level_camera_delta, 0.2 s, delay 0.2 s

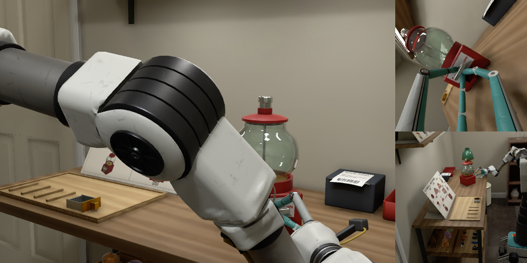R 157 293 848, -20 -2 98, -2 100 2, 9, tips 0 -16 199, 6 7 197, -4 7 197. Base. Camera 359, 0 15 99, 100 0 0

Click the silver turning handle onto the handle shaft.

R496494474494500499515t500491500i511505501m487506501 B500500500
